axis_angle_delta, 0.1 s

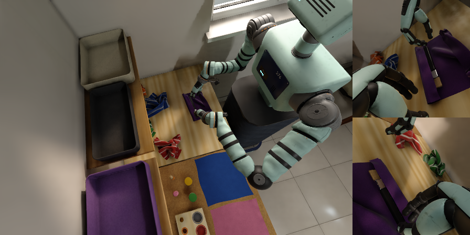R 364 -173 60, 2 0 -100, 92 38 1, 11, tips 13 28 104, 18 51 106, 3 51 105. L 392 3 94, 0 -1 -100, -41 91 -1, 30, tips 13 -18 105, 18 -60 106, 3 -61 105. Base. Camera 568 332 955, -4 -40 -92, -96 25 -7

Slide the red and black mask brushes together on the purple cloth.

right position: -0.2 1.6 -0.6; rotation: 0.07 -0.05 -1.00 8.0; gripper: 0.0; thumb: 0.2 1.7 -0.6; index: -0.1 -1.1 -0.4; middle: 0.0 -0.5 -0.3
left position: 0.7 1.5 0.2; rotation: 0.00 0.02 1.00 2.5; gripper: 3.0; thumb: 0.0 0.0 0.0; index: 0.0 0.0 0.0; middle: 0.0 0.1 0.0
base: 0.0 0.0 0.0
